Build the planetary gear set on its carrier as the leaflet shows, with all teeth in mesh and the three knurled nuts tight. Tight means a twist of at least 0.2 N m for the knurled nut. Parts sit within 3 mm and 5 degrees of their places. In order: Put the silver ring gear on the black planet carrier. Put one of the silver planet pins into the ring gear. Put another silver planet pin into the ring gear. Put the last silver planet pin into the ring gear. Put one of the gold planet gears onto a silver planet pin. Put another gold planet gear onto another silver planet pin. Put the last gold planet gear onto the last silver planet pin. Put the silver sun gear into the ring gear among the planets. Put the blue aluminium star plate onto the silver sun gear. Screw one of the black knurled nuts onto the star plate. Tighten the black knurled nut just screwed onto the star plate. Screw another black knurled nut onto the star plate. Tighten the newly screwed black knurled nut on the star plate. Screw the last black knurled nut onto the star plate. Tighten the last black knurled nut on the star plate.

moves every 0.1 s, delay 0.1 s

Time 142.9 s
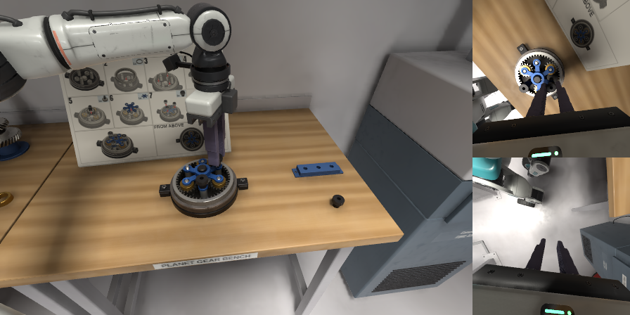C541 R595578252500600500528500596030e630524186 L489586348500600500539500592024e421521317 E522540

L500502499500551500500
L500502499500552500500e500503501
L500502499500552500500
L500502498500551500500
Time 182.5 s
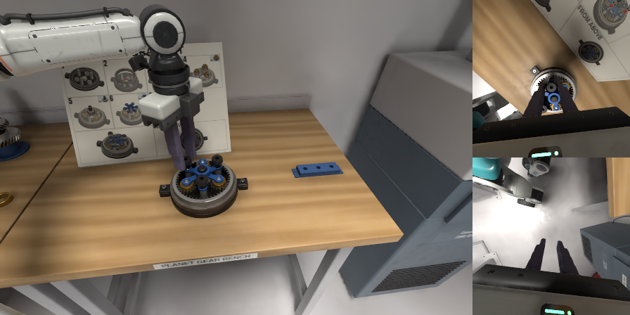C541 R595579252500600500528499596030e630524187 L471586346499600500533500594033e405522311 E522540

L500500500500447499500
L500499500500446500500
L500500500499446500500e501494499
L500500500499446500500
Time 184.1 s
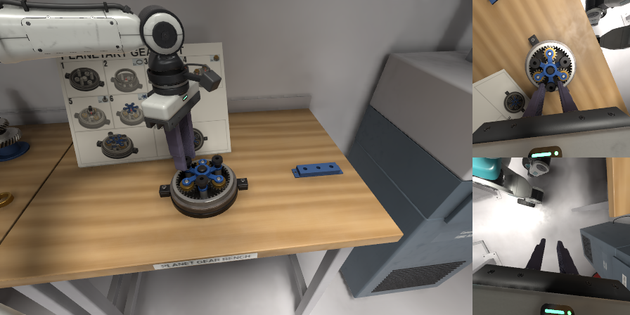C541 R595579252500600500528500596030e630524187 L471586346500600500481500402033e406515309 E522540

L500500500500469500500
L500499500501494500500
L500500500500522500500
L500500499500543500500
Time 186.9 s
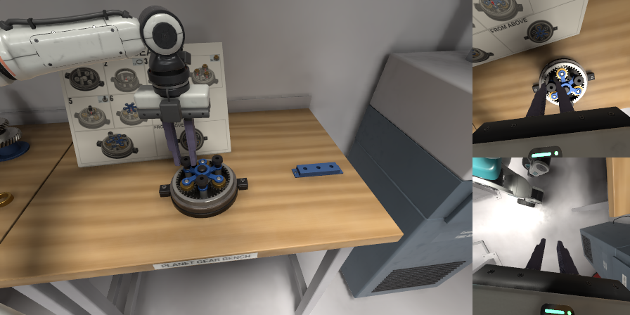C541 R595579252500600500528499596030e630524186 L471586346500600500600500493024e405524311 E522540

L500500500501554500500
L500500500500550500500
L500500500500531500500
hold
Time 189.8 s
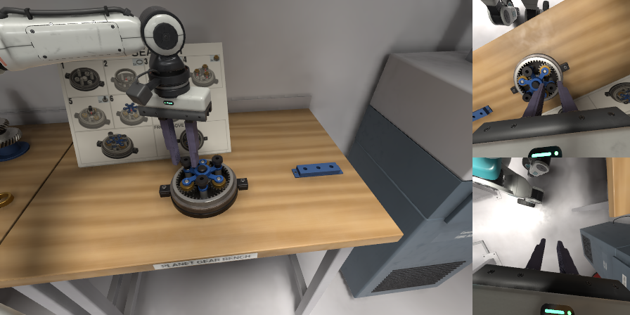C541 R595579252500600500528500596030e630524187 L471587346500600500400500506033e405519310 E522540

L500500500500446499500
L500500500500446500500
L500500500500447500500e501495499
L500500500500447500500
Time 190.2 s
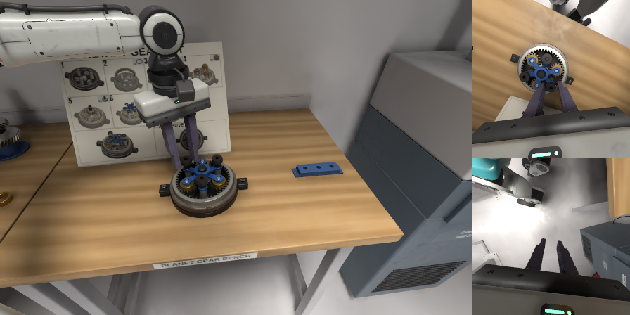C541 R595578252500600500528500596030e630524186 L471586346500600500428500431033e405517309 E522540

L500500500500446499500
L500500500500446499500e500495498
L500500500500450500467
L500500500500469500500
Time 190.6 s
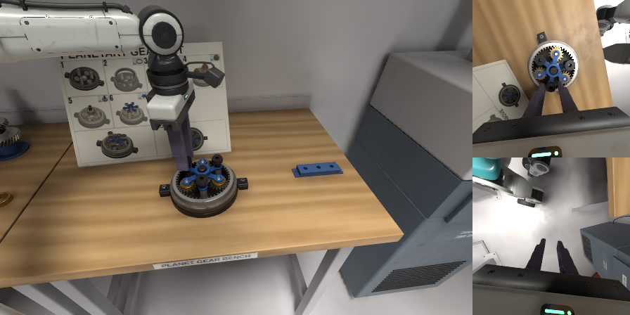C541 R595578252500600500528500596030e630524186 L471586346500600500500500400033e406515309 E522540

L500500500500494500500
L500500500500522500500
L500500500500543500500e500502501
L500500499500552500500
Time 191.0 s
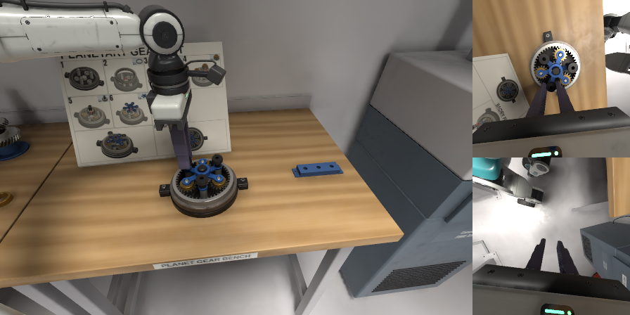C541 R595578252500600500528500596030e630524186 L471586346500600500494500400025e406515309 E522540

L500500499500554500500
L500500499500554500500
L500500499500554500500e501502501
L500500499500554501500
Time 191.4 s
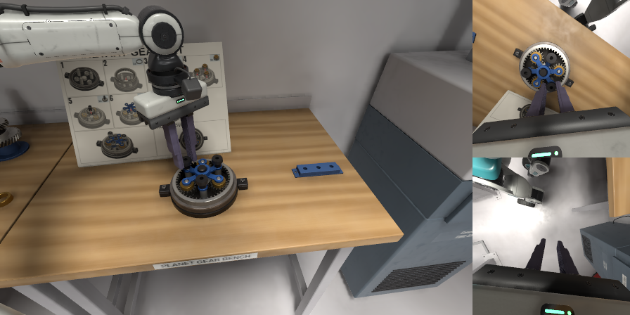C541 R595579252500600500528500596030e630524186 L471586346501600500423500436025e405517309 E522540

L500500499500554501500
L500500499500554500500
L500500499499553501500e501501501
L500500499500553501500
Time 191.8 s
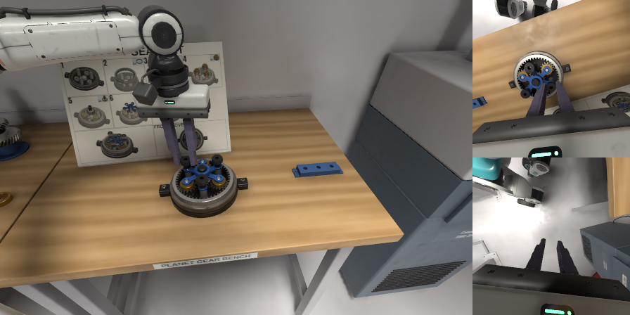C541 R595578252500600500528500596030e630524186 L471586346501600500401501513025e405519310 E522540

L500500499500554500500
L500500499500554501500
L500500499500554501500e501501501
L500500499500554501500
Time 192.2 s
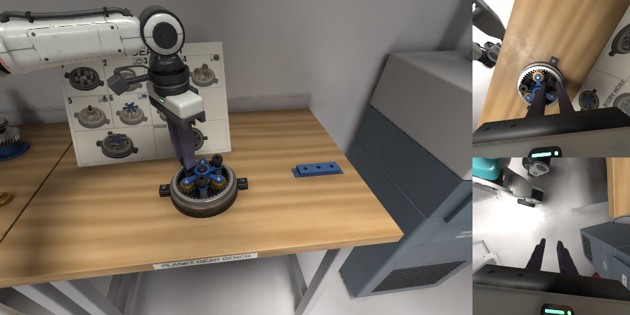C541 R595578252500600500528500596030e630524186 L471586346500600500442500581025e405520310 E522540

L500500499500554501500
L500500499500554500500e500504501
L499500499500554500500
L500500499500554500500e500501500
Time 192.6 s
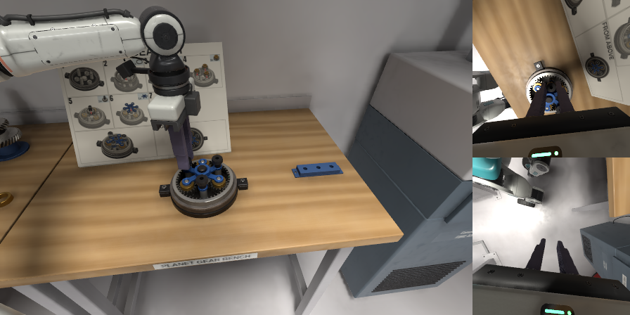C541 R595579252500600500528500596030e630524186 L471587346500600500520500598025e405522311 E522540

L500500500500554500500
L500500500500554501500
L500500500500554500500
L500500500500554500500e499501500
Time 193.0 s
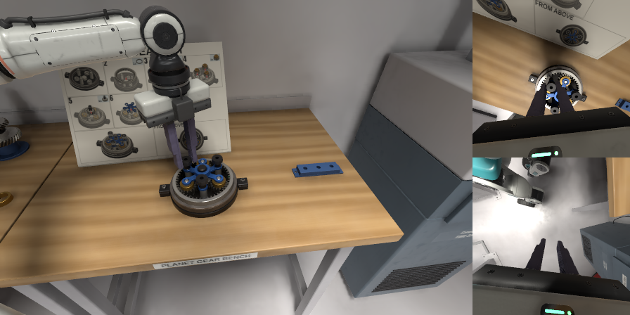C541 R595578252500600500528500596030e630524186 L471586346500600500586500552025e405523311 E522540

L500500500500553500500
L500500500500553500500
L500500500500554500500e500502500
L500500500500554500500
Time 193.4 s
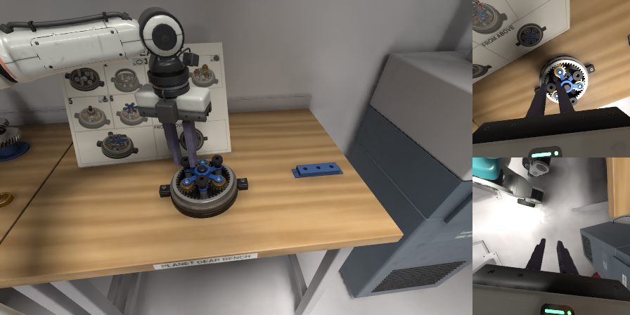C541 R595579252500600500528500596030e630524186 L471587346500600500596500473025e405525311 E522540

L500500500500550500500
L500500500500531500500
L500500500500511500500
hold
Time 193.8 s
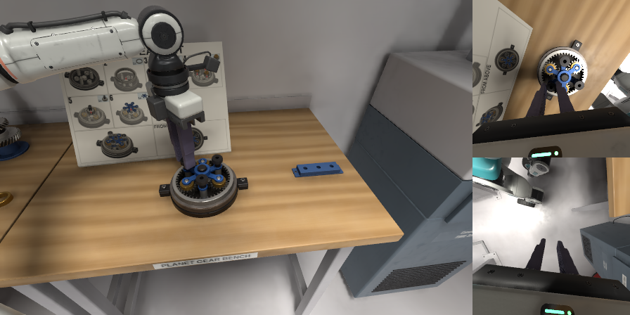C541 R595578252500600500528499596030e630524186 L471586346501600500565500424025e405525311 E522540

hold
L500500500500500500510
L500500500500496500508
L500500500500477500500e501496500
L500500500500457500500
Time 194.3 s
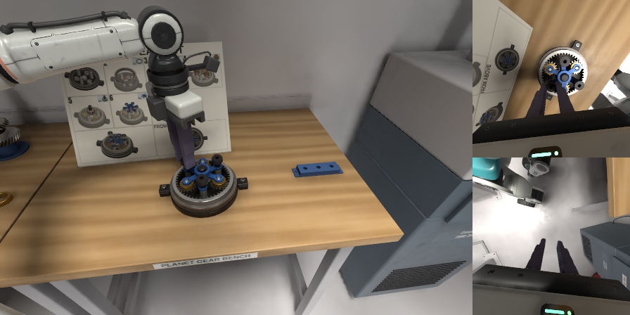C541 R595578252500600500528500596030e630524186 L471586346501600500570500429034e404525311 E522540

L500500500500448500500
L500500500500446500500e500496499
L500500500500446500500
L500500499500446500500
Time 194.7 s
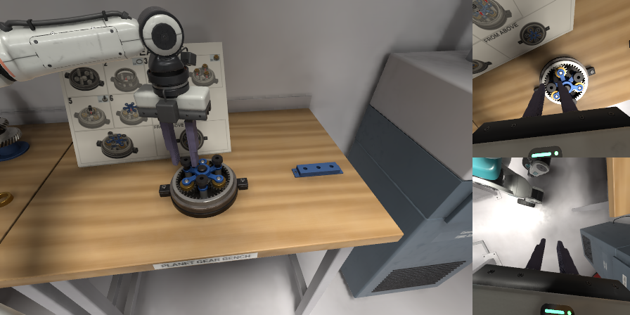C541 R595579252500600500528500596030e630524186 L471587346500600500600500499033e405524311 E522540

L500500499500446500500e501497500
L500500500500446500500
L500500500500447500500e502495500
L500500500500447500500
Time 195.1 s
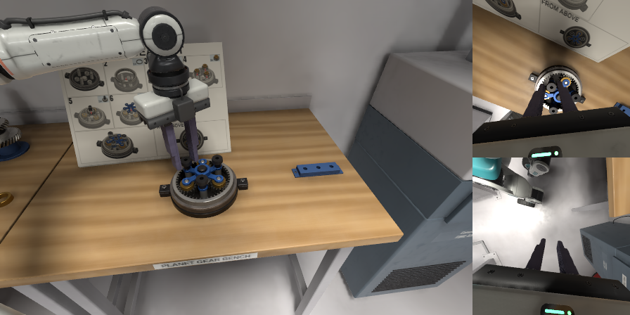C541 R595579252500600500528499596030e630524187 L471587346500600500568500573033e405523311 E522540

L501499500500446500500
L500500500500446500500e502496500
L500501500500446500500
L500500500500446500500
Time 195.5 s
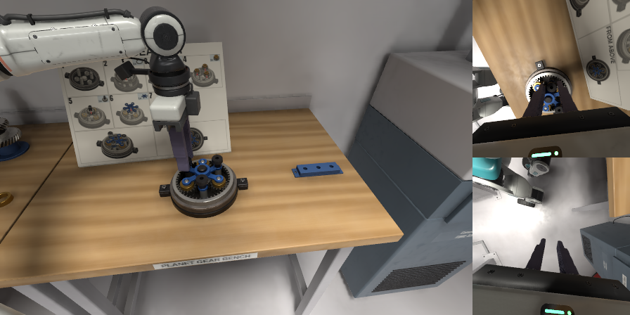C541 R595579252500600500528500596030e630524186 L471587346500600500493500600033e405521311 E522540

L500500500500446500500e500496499
L500500500500446499500
L500500500500446499500
L500500500500447500500e500496499
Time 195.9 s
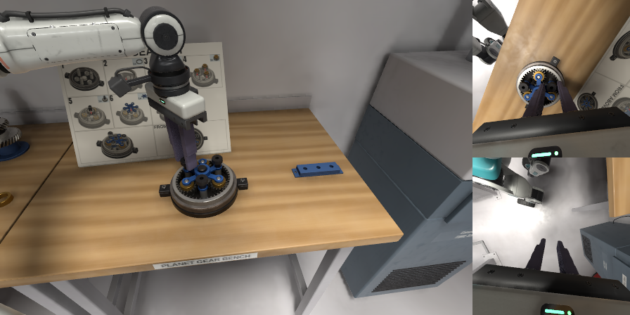C541 R595579252500600500528500596030e630524187 L471587346500600500422500563033e405520310 E522540

L500500500500447500500
L500499500500446500500e500494498
L499500500500446499500
L500500500500446499500
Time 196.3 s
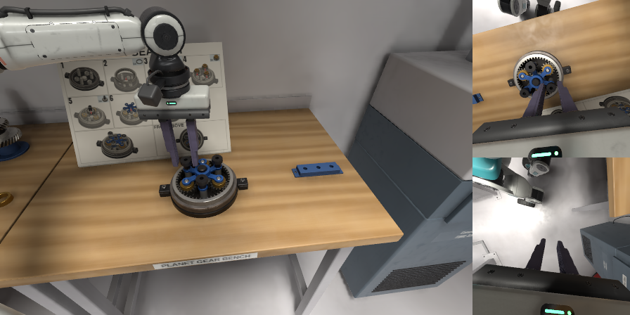C541 R595579252500600500528500596030e630524186 L471586346500600500401500486033e405518310 E522540

L500500500500446500500e501495499
L501500500500446500500
L501500500500446499500
L500500500500447499500e500494498
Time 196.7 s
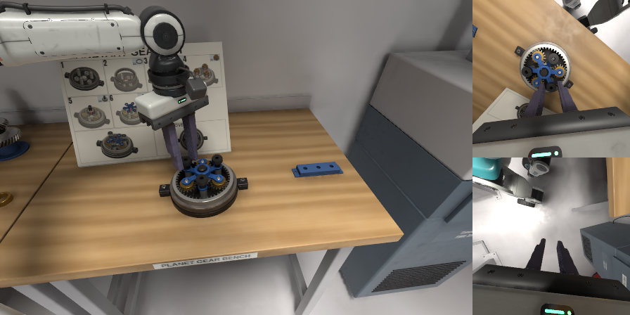C541 R595578252500600500528500596030e630524187 L471586346500600500443500418033e405516310 E522540

L499500500500447500500
L500499500500450500467
L500500500500469500500
L500500500500493500500
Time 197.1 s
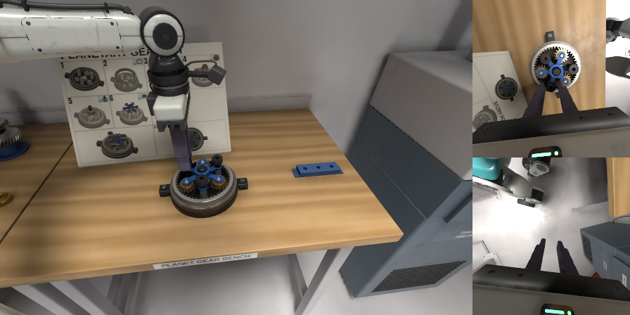C541 R595579252500600500528500596030e630524186 L471586346500600500515500401033e406515309 E522540

L500500500500521500500
L500500500500543500500e499502500
L500501500500552500500
L500500500500554500500
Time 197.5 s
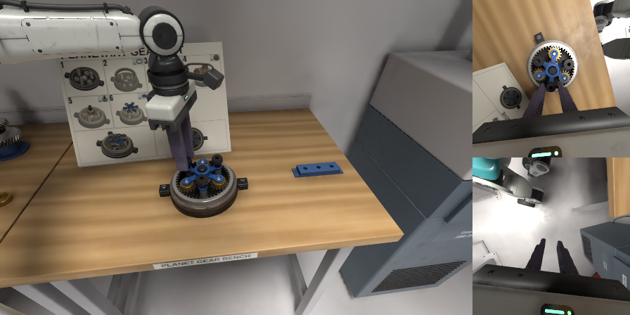C541 R595578252500600500528500596030e630524186 L471586346500600500475500403033e406515309 E522540

L500500500500554500500e500503501
L500500499500554500500
L500500499500554501500
L500500500500554501500e500503501
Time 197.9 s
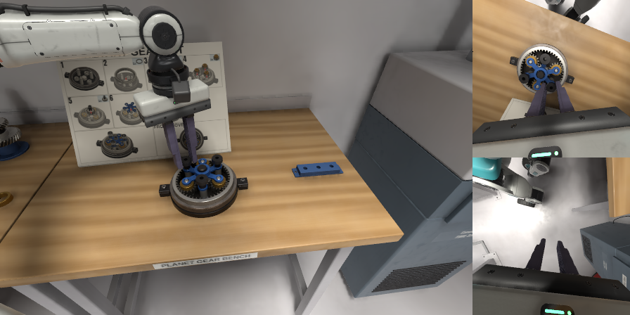C541 R595578252500600500528500596030e630524186 L471587346501600500417500444025e405517309 E522540

L500500500500554500500
L500500500500553500500
L500500500500553501500e500502501
L500500500500554501500
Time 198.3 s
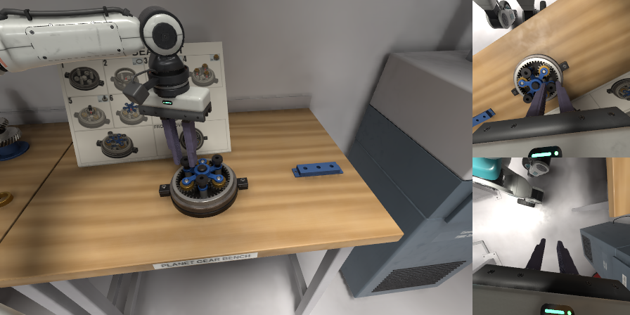C541 R595578252500600500528500596030e630524186 L471587346500600500405500532025e405519310 E522540

L500500500500554501500
L500500500500554501500e501502501
L500500500500554500500
L500500500500554500500
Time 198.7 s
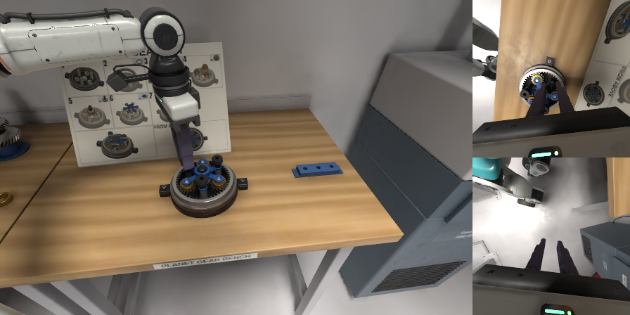C541 R595579252500600500528500596030e630524186 L471587346500600500459500591025e405521310 E522540

L500500499500554500500e499502500
L500500499500554500500
L500500499500554500500
L500500499500554500500e501502501
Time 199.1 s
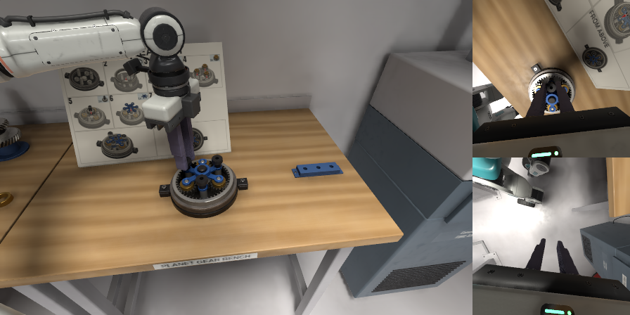C541 R595579252500600500528500596030e630524186 L471587346500600500540500592025e405522311 E522540

L500500499500554500500
L500500499500554500500
L500500499500554500500e499503500
L500500499501554500500
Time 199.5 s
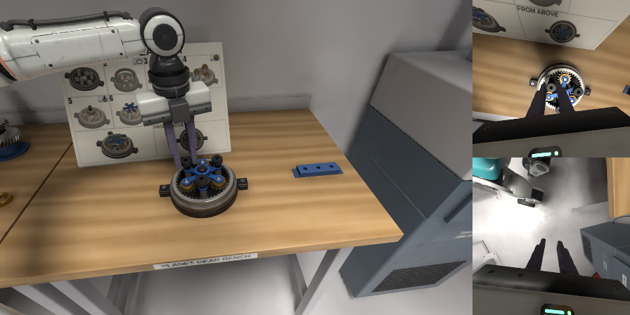C541 R595579252500600500528500596030e630524186 L471587346500600500594500533025e405524311 E522540

L500500499501554500500
L500500499500554500500e500500500
L500500499500554501500
L500500499500550501500
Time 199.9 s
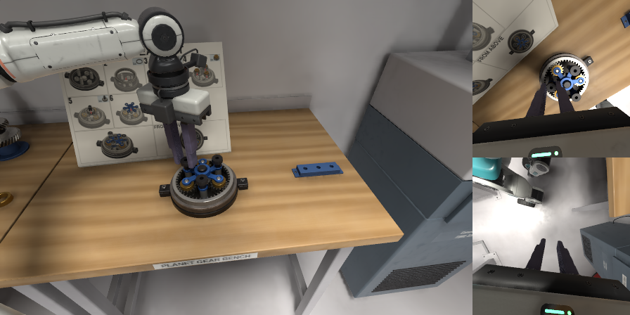C541 R595579252500600500528500596030e630524186 L471587346500600501589500454025e404524311 E522540

L500500499500531501500
hold
hold
L500500499500500500500
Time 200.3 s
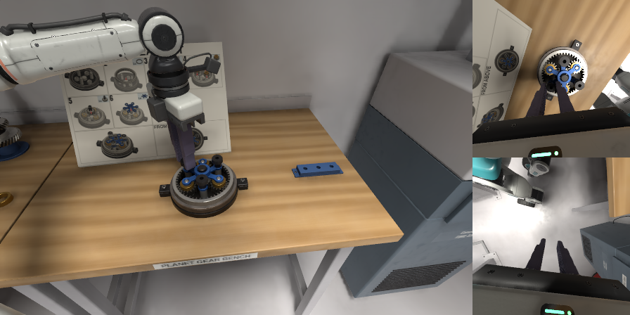C541 R595579252500600500528500596030e630524186 L471587346501600501565500424025e404525311 E522540

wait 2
L500500499500499500510
L500500499499495500508
L500500499499477500500
L500500499500457500500e500495499
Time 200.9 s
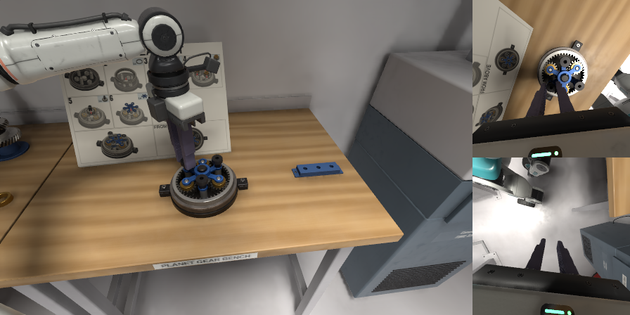C541 R595579252500600500528500596030e630524186 L471587346500600500570500429025e404526311 E522540

L500500500500448500500
L500499501500446500500
L500500500500446500500e501497500
L500500500500446500500
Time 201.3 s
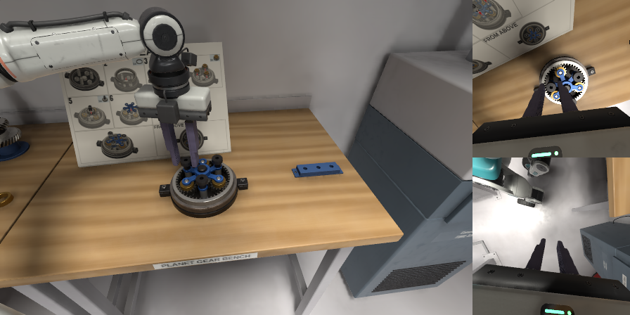C541 R595579252500600500528500596030e630524186 L471587346500600500600500499033e405524311 E522540

L500500500500446500500
L500500500500446500500e500496499
L500500500500446500500
L500500500500446500500
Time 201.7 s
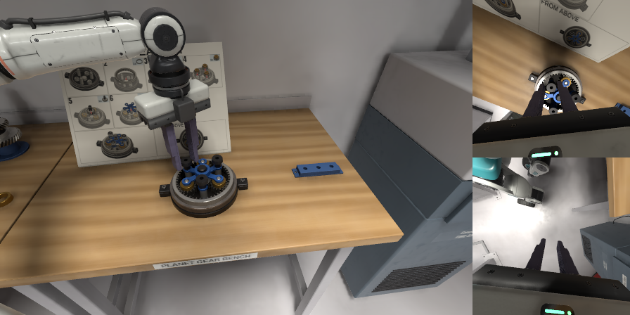C541 R595579252500600500528500596030e630524186 L471587346500600500568500573033e405523311 E522540

L500500500500447500500e500496499
L500500500500447500500
L500500500500446500500
L500500500500446500500e500496499
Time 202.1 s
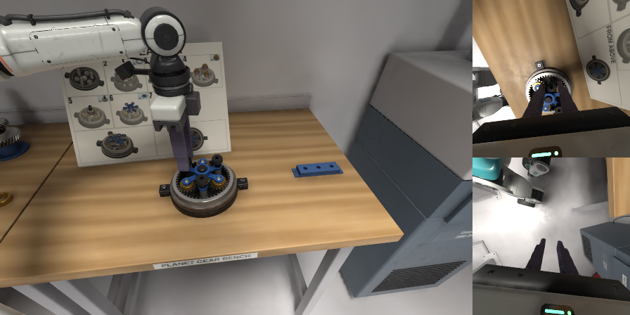C541 R595578252500600500528500596030e630524187 L471587346499600500494500600033e405521311 E522540

L500500500500446500500
L500500500500446500500
L500500500500446499500e499495498
L500500500500446499500
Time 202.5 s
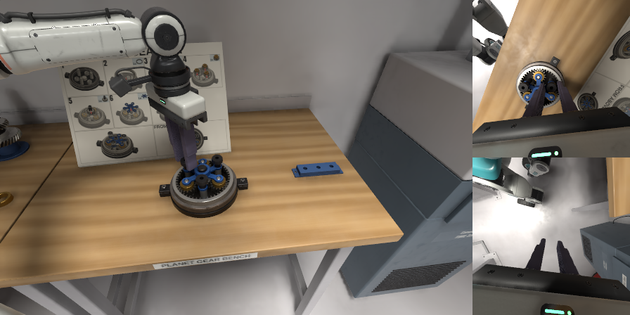C541 R595578252500600500528500596030e630524186 L471587346500600500422500563033e405520311 E522540

L500499500500446500500
L500500500500446500500e500496499
L500500500500447500500
L500500500500447500500
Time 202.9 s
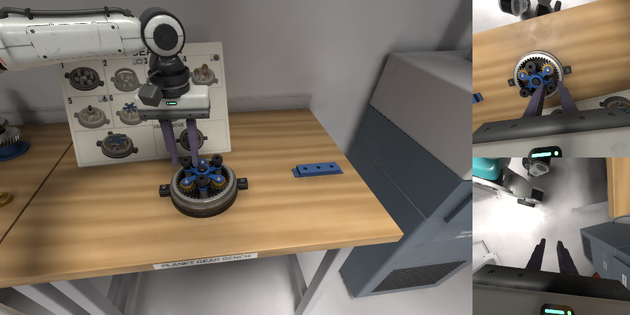C541 R595579252500600500528500596030e630524186 L471587346500600500401500486033e405518310 E522540

L500501500500446500500e500494498
L500500500500446499500
L500499500500446499500
L500500500500446500500
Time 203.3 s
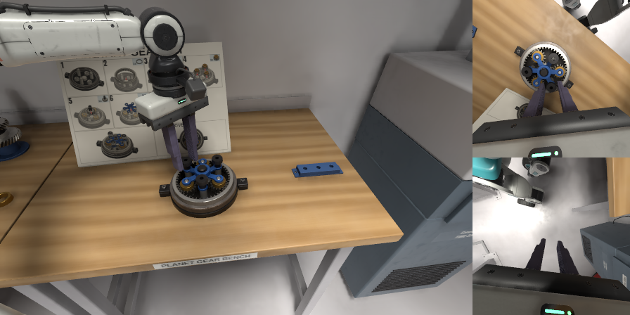C541 R594579252500600500528500596030e630524187 L471587346500600500443500418033e405516309 E522540

L500500500500446500500e500494498
L500500500500450500467
L500500500500470500500
L500500500500494500500
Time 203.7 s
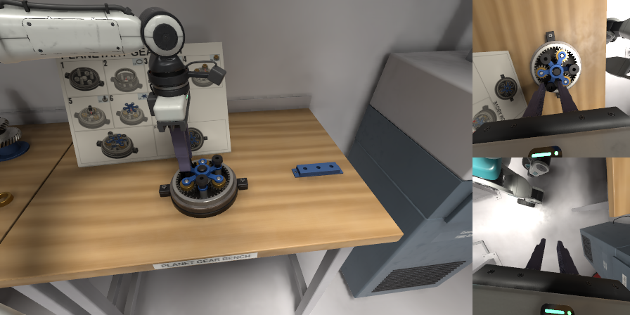C541 R595579252500600500528499596030e630524187 L471587346500600500515500401033e406515309 E522540

L500500500500521500500
L500500500500542500500e499502500
L500500499500551500500
L500500499500552500500
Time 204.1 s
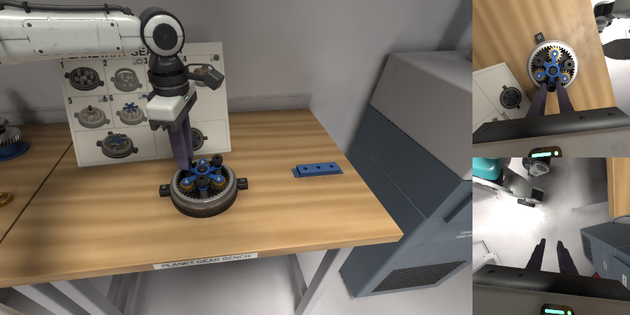C541 R595579252500600500528500596030e630524186 L471587346500600500476500403025e406515309 E522540

L500500499500553500500e499504501
L500500499500553500500
L500500499500553500500
L500500499500553500500e500503501
